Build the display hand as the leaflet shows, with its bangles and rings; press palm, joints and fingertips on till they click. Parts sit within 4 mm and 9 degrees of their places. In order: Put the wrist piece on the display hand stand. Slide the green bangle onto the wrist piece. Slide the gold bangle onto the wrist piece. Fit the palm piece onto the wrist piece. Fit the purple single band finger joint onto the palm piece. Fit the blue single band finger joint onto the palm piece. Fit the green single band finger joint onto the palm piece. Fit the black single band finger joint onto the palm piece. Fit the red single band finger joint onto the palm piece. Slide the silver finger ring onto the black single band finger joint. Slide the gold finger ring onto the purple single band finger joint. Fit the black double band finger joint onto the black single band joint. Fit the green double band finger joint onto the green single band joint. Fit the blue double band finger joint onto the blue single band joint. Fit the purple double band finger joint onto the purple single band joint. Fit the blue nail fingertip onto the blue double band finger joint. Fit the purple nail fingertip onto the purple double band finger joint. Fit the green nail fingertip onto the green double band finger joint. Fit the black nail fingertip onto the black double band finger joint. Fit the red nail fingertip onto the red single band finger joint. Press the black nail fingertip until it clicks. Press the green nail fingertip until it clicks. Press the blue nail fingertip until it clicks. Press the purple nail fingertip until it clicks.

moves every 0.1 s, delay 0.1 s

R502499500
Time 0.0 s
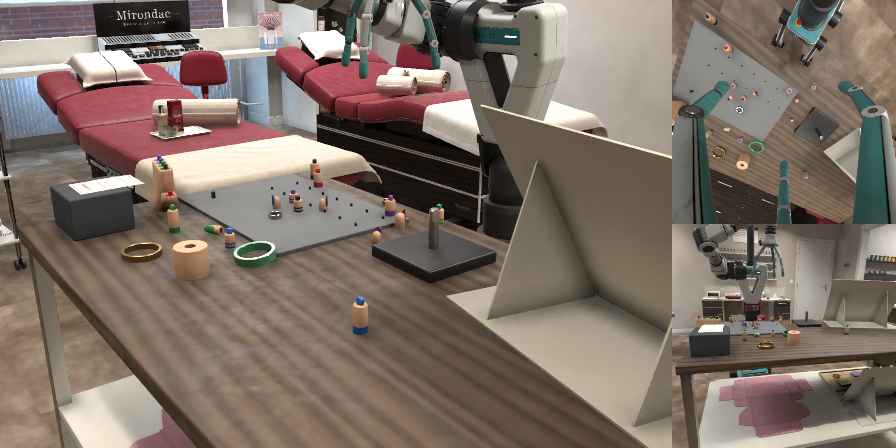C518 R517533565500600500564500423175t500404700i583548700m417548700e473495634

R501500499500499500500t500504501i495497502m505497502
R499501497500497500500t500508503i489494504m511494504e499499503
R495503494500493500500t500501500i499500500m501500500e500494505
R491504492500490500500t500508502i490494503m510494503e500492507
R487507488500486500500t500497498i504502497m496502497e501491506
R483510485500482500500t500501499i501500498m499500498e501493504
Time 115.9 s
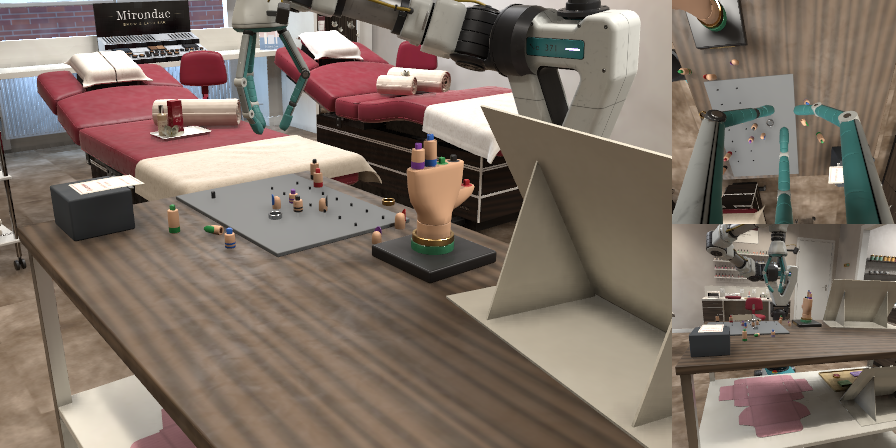C518 R466553535503600500400503503035t500476700i520512699m480512699e478500622

R447513520500516502500
R447515520500516502500
R447516518500516502500
R452519518501515502500
R459523517501515502500
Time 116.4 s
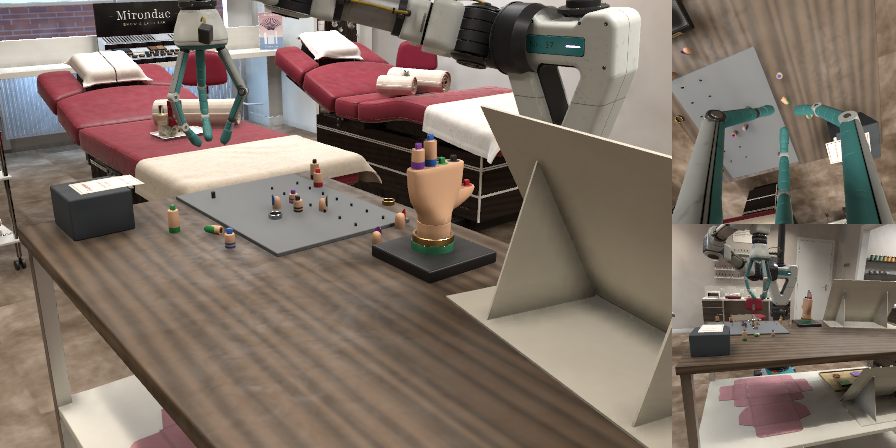C518 R441560544502600500404502528035t500476700i520512699m480512699e477504624

R467525514501513501500
R475527510500511501500
R483526507500507501500
R489525505500504501500
R493526504500502501500
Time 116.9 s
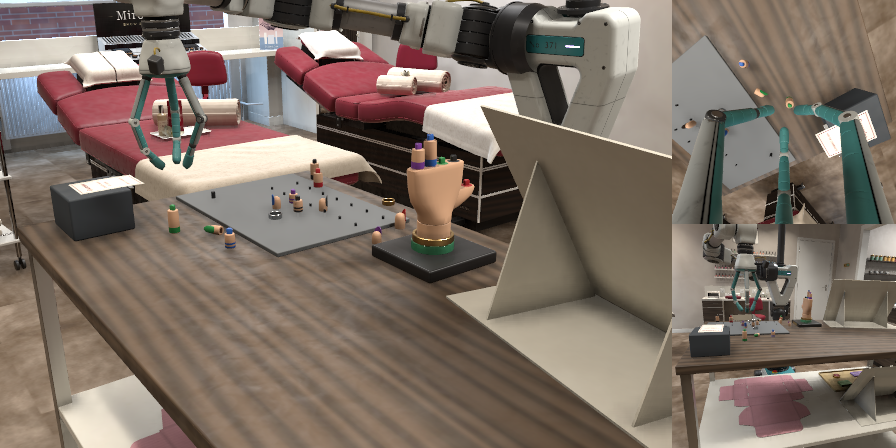C518 R428573549501600501410501544035t500476700i520512699m480512699e476509623

R496529503
R498531502
R500529501
R500525501e499509501
R501520501
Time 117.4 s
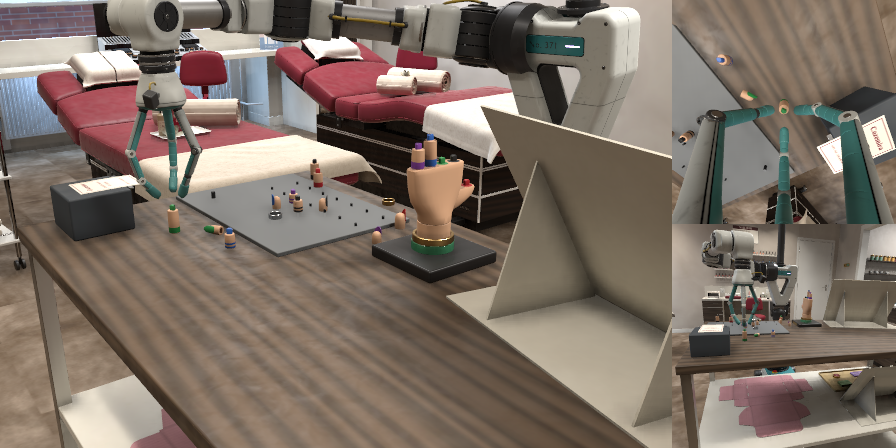C518 R425586550501600501410500545035t500476700i520512699m480512699e475515624

R501516500
R502512500
R502509500
R502506500
R502503500
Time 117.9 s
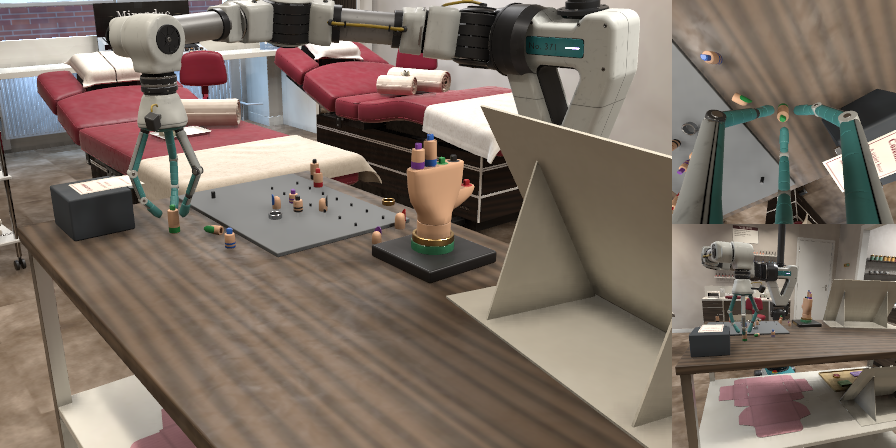C518 R425593550501600501410500545035t500476700i520512699m480512699e475516625

hold
hold
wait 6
R502498499t500501500i500499500m501499500
R502498498t500506498i493496498m507496498
Rt500502500i499499500m502499500
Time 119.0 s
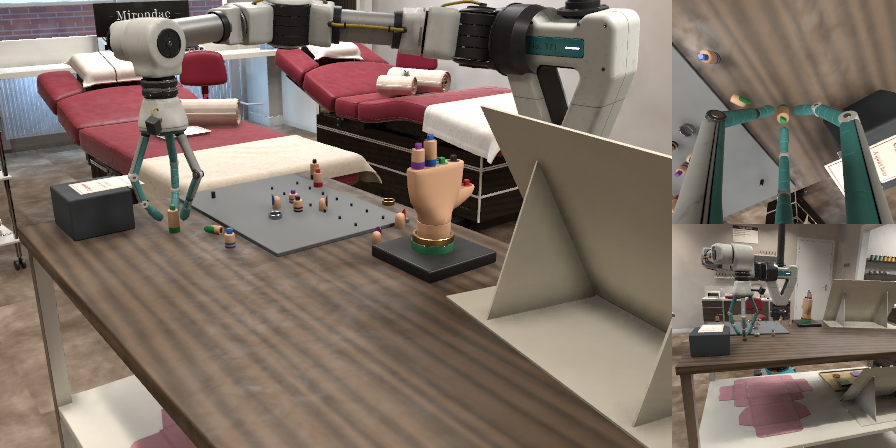C518 R425594550501600500410500545031t500478699i519511699m482511699e475517625

Rt500503501i497498501m503498501
Rt500506499i493496498m507495498
Rt500501500i499500500m501499500
Rt500499500i501500500
Rt500501500i500500501m501500500
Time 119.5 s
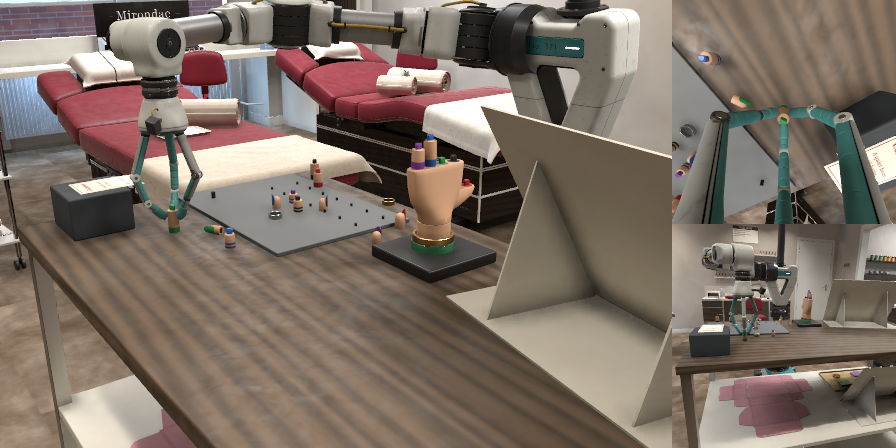C518 R425594550501600500410500545023t500482699i515509699m485508699e475517624

Rt500509497i489494496m511494496
Rt500501501i500500501m501500501
Rt500502499i496498499m503498499
Rt500510497i488493496m512493496
Rt500513495i484491493m516490493
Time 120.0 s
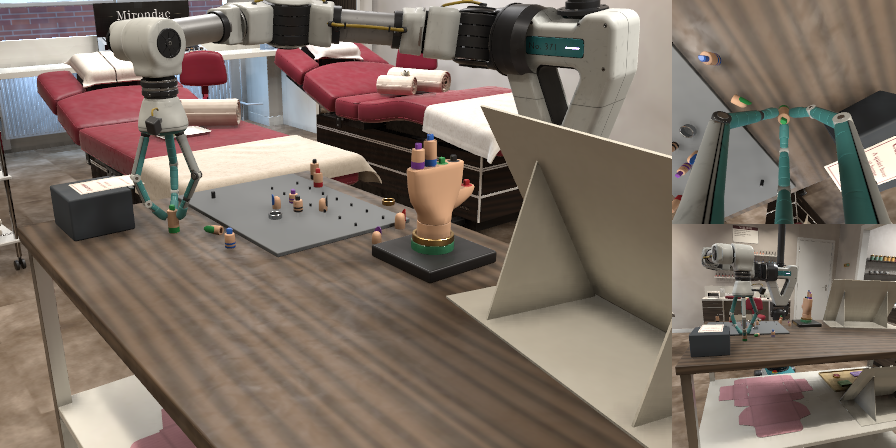C518 R425594550501600500410500545015t500485698i512507698m489507698e475517624

Rt500513496i484491493m516490493
Rt500516494i479488490m520487490
Rt500517494i478487490m522486490
Rt500518493i477487489m523486489
hold
